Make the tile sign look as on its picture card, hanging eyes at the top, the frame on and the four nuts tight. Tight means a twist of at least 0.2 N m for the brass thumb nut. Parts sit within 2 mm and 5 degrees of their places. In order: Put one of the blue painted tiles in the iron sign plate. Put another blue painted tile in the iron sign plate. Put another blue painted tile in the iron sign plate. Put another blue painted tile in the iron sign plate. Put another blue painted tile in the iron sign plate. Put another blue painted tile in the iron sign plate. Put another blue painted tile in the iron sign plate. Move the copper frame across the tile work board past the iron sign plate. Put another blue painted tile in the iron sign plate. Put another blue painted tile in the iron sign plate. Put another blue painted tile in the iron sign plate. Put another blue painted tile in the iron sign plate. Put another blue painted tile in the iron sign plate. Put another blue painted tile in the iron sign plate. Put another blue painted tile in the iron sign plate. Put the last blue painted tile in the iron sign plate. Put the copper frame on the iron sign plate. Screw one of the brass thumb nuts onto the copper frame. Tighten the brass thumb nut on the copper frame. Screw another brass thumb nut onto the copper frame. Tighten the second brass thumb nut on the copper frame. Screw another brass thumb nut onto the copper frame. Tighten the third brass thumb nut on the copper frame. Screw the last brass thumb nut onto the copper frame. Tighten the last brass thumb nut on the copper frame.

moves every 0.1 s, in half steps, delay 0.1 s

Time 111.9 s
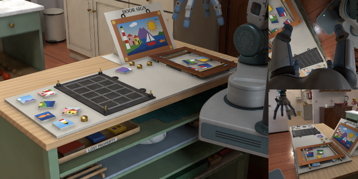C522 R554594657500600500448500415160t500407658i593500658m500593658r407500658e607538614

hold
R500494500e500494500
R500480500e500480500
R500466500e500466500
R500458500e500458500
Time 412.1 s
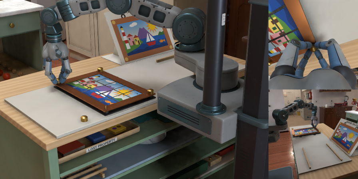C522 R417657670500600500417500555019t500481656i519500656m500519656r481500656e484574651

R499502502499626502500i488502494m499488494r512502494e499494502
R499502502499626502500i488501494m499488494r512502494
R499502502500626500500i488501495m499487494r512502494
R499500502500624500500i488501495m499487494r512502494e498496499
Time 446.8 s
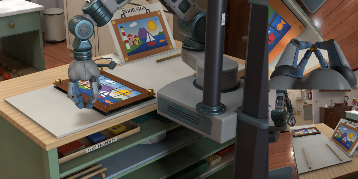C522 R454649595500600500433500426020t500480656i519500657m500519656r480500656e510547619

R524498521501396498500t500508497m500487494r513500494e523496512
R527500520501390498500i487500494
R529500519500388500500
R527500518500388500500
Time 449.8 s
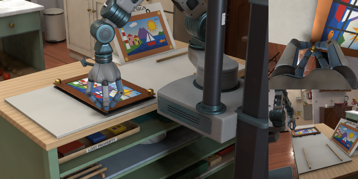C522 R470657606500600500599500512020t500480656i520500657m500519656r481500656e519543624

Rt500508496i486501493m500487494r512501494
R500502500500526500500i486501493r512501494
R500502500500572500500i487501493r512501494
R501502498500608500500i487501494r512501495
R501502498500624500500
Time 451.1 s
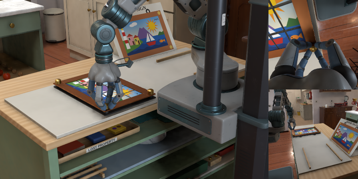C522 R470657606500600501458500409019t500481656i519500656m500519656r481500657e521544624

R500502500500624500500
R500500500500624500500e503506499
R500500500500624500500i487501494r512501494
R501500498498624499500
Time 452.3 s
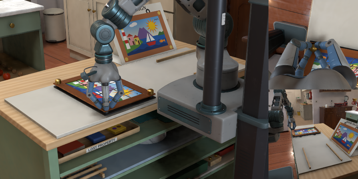C522 R470657607500600500499500600019t500481656i519500657m500519656r481500656e523546624

R501500498499624502500i487501494r512501494
R501500498500624500500i487502494r512502494
R501500498500596500500i487502493r512502494
R501500498500548500500i487502493r512502494
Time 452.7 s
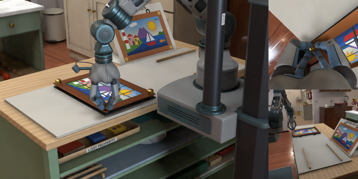C522 R470657607500600500577500564019t500481656i519500657m500519656r481500656e524548624

Ri487502493r512502494
Ri487502494r512502494
Ri487502494r512502494
Rt500505498i490501496m500490496r509501496
Rt500502500i496500499m500497499r503500499
R500500500500492500500t500499500i501500500m500501500r499500500
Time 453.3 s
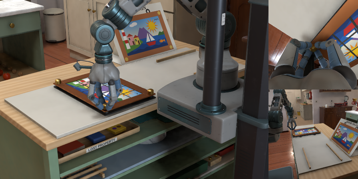C522 R470657607500600500584500555020t500480656i520500657m500519656r481500656e524548624

R500502500500452500500t500497500i503500500m500503500r497500500
R501502498500408500500t500497499i503500499r497500499e503502499
R500500500500384500500m500502500r498500500
R500500500500378500500
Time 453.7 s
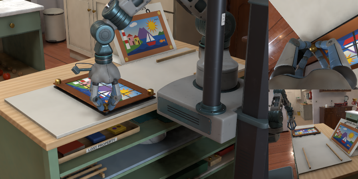C522 R470657606500600500553500585026t500477656i523500657m500522657r478500656e524548624

R498500499500376500500
R500500500500376500500t500499501i502500501m500502500r498500501
R499498502500376500500t500498501m500502500r498500500
R499500502500376500500t500498501i502500501m500502500r498500500e497498501
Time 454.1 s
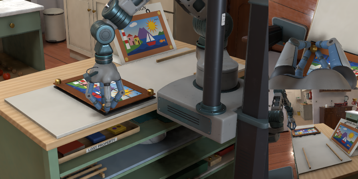C522 R470657606500600500467500594028t500476656i524500657m500524657r477500657e523547624

R500502500500376500500r498500501
R503500499500376500500t500499501m500502501r498500501
R500498500501376498500i501500500
R497500501501376498500
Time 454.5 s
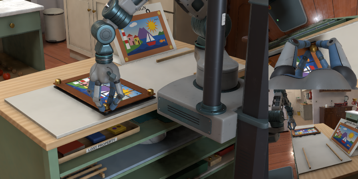C522 R470657606500600500405500532032t500474657i525500657m500526657r474500658e522546625

R498500499500376500500e500500500
R500500500500376500500
R502500501500376500500
R500500500500376500500
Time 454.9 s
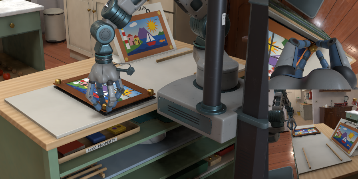C522 R470657606500600500416500446033t500474658i526500657m500526658r474500658e521545625

R500500500500376500500
R502500501500376500500
R500500500500376500500e500500500
R500500500502376501500
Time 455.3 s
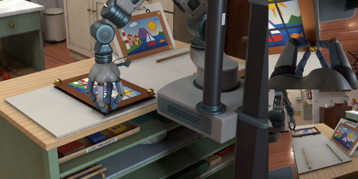C522 R470657606500600500490500401033t500474658i526500657m500526658r474500658e520544625

R501500498502376501500
R501500498500376500500
R500500500500376500500
R502500501500376500500
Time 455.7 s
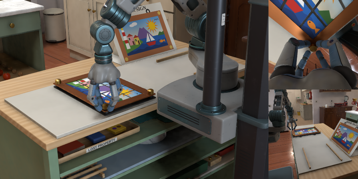C522 R470657606500600500571500430033t500474658i526500657m500526658r474500658e520543624

R500498500500378500500e504502500
R500500500500388500500
R500500500499430502500
R500500500500472500500
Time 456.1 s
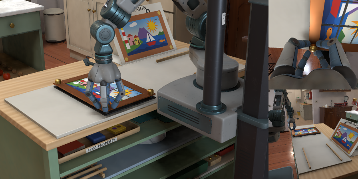C522 R470657606500600500600500505033t500474658i526500657m500526658r474500658e520543624

R500500500500496500500
hold
hold
Rt500505500i496500500m500494500r506500500
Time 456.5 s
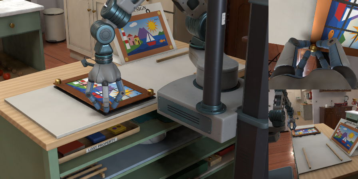C522 R470657606500600500600500510033t500474658i526500657m500526658r474500658e520543624

hold
R499498502t500505500i496500501m500494500r506500500
R499498502500508500500t500503500i496500501
R500500500500548500500t500504498i496500498m500495497r505500497
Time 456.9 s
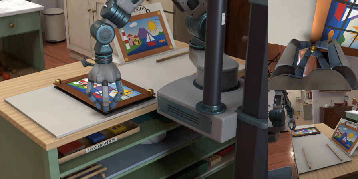C522 R470657606500600500600500509023t500479658i522500658m500521658r479500658e520543624

R500500500500592500500t500507497i491500495m500489495r510500495
R500500500500616500500t500507496i490500494m500488494r511500494
R500500500500624500500m500489495
R500498500500624500500t500507496i490500495m500488494r511500494
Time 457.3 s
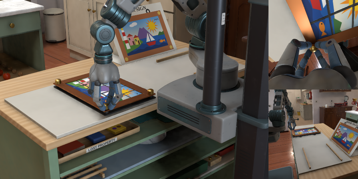C522 R470657606500600500584500446020t500480657i520500657m500520657r481500657e520543624

R500498500500624500500t500508496i489500494m500487493r512500494e506506500
R500498500500624500500i488500494m500486493r513500494
R501498498500624500500
R501498498500624500500
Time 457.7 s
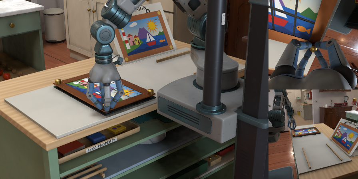C522 R470658606500600500511500401019t500481656i520500656m500519657r481500657e520544624

R501498498500624500500
R501498498498624499500e506506502
R501498498498624499500
R501498498500624500500
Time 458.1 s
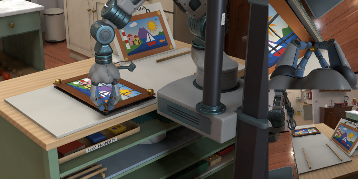C522 R469658607500600500429500430019t500481656i520500656m500519657r481500657e521545624

R501498498500624500500
R501498498500624500500e504504500
R501498498498624499500
R501498498500624500500
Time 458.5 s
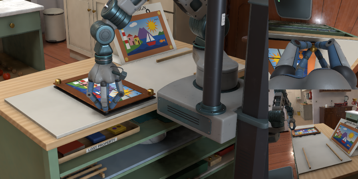C522 R470658607500600501401500512019t500481656i520500656m500519657r481500657e521545624

R499498497499624502500e509506499
R499498497499624502500
R501498498499624502500
R499498497498624499500
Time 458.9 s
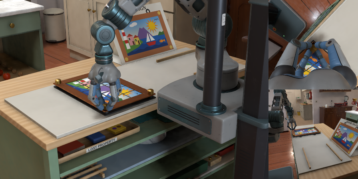C522 R470658607500600500448500585019t500481656i520500656m500519657r481500657e522547624

R499496497500624500500
R499498497499624502500e507508499
R498498499499624502500
R498496499499622502500
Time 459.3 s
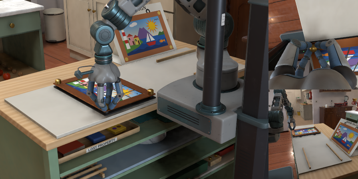C522 R470658607500600500534500594019t500481656i520500656m500519657r481500657e523547624

R498498499500614500500
R498498499500574500500
hold
R498496499499504502500
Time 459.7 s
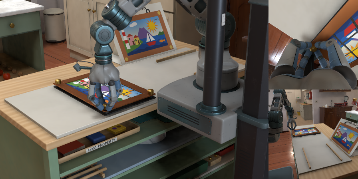C522 R470658606501600500584499554019t500481656i520500656m500519657r481500657e523548624

hold
hold
Rt500504498i494500498m500493497r507500497
R498496499500490500500t500501500i499500500m500501500r499500500
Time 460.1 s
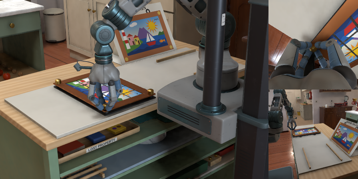C522 R470658606500600500584500554019t500481656i520500656m500519657r481500657e524548624

R500496500500450500500t500498500i502500500m500502500r498500500
R500498500500408500500t500496500i504500500m500504500r496500500e504500500
R500500500500384500500
R500500500500376500500
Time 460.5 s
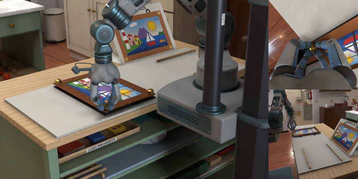C522 R470657606500600500553500585026t500478657i523500657m500523657r478500657e524548624

R500500500500376500500t500498500m500502500r497500500
R499500502500376500500i501500500m500502500r497500500
R502500501500376500500t500498500
R500500500500376500500t500498501i501500500
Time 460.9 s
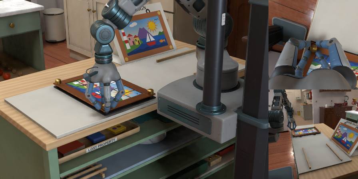C522 R470657606500600500467500594031t500475657i525500657m500525657r475500657e523547624

R500500500500376500500m500501500e500502500
R500500500500376500500
R502500501500376500500
R500500500500376500500
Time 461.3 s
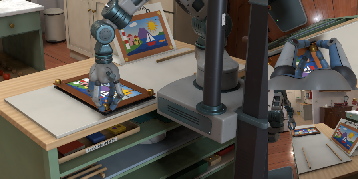C522 R470657606500600500406500533033t500473658i526500657m500526657r474500657e522546624

R499500502501376498500
R500498500500376500500
R500500500500376500500
R500500500500376500500e500500500
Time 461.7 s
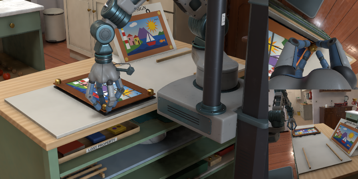C522 R470657606500600500416500446034t500473658i526500657m500526657r474500657e521545625

R500500500502376501500
R503500499502376501500
R500500500500376500500
R500500500500376500500
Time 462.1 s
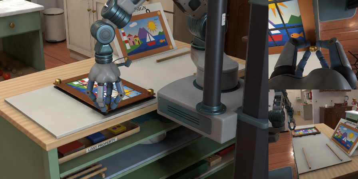C522 R470657606500600500489500401034t500473658i526500657m500526657r474500657e521544625

R500500500500376500500
R501500498500376500500e503504499
R500500500500376500500
R502500501500376500500
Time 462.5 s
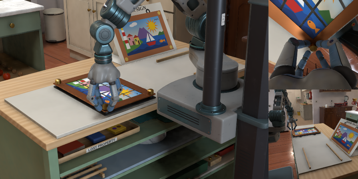C522 R470657606500600500571500430034t500473658i526500657m500526657r474500657e520544625

R500500500500378500500
R498500499500388500500
R501500503499428502500
R500500500499472502500
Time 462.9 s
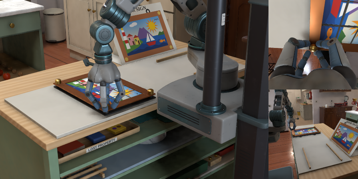C522 R470657606500600500600500505034t500473658i526500657m500526657r474500657e519543624

hold
hold
hold
Rt500505500i496500500m500495500r504500500
hold
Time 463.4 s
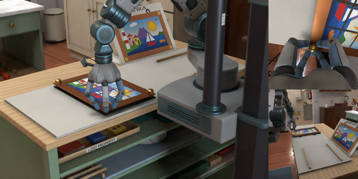C522 R470657606500600500600500510034t500473658i526500657m500526657r474500657e519543624

Rt500505500
R500498500500508500500t500504500i496500500m500496500r504500500
R500498500500548500500t500502499i497500499m500497499r502500499
R500500500500592500500t500504498i493500497m500493497r506500497
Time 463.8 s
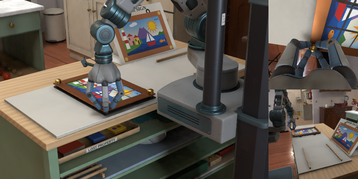C522 R470657606500600500600500508023t500479658i522500657m500522657r478500657e519543625

R502500501500616500500t500505497i492500496m500492496r506500497e504508500
R502500501500622500500i491500496m500491496r507500497
R500498500500624500500t500506497i490500495m500490495r508500496
R501498498501624498500t500507497i490500495m500489495r510500496
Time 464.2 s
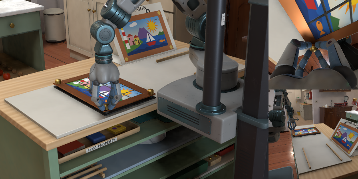C522 R470657606499600500578500438020t500480657i520500656m500520657r481500656e520544625

R501498498500624500500t500508496i488500494m500488494r511500495
R501498498500624500500
R503498499500624500500e504506500
R501498498498624499500
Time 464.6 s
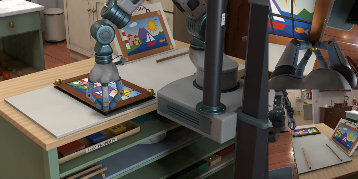C522 R470658606500600500500500400019t500481656i520500656m500519656r481500656e520544624

R501498498500624500500
R501498498500624500500
R501498498500624500500e509508499
R501498498497624501500
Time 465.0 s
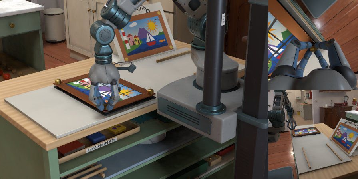C522 R470658607500600501422501438019t500481656i520500656m500519656r481500656e521544624

R501498498499624502500
R501498498500624500500
R499498497498624499500
R499498497497624501500
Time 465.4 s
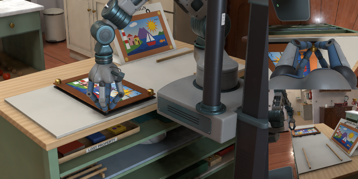C522 R470658607500600501403500523019t500481656i520500656m500519656r481500656e522546624

R499496497500624500500e511506500
R499496497500624500500
R499498497499624502500
R498498499499624502500
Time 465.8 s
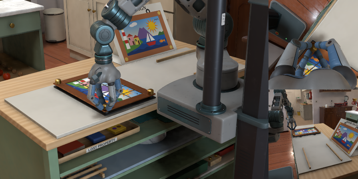C522 R470658607501600500457500590019t500481656i520500656m500520656r481500656e523547624

R498496499500624500500
R498498499500624500500
R498498499499624502500
R498496499499614502500e511508500
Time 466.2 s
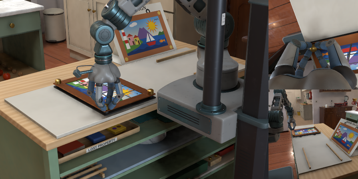C522 R470658607501600500544500590019t500481656i520500656m500520656r481500656e523547624

R498496499500572500500
R500496500500528500500
hold
Rt500503499i493499497m500492496r507499497
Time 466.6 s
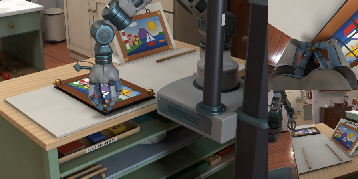C522 R470658606500600500584500554019t500481656i520500656m500520656r481500656e524549624

hold
hold
Ri495500497m500494497r505500497
R500498500500492500500t500501499i498500499m500498499r502500499
R500498500500452500500t500499500i501500500m500501500r499500500
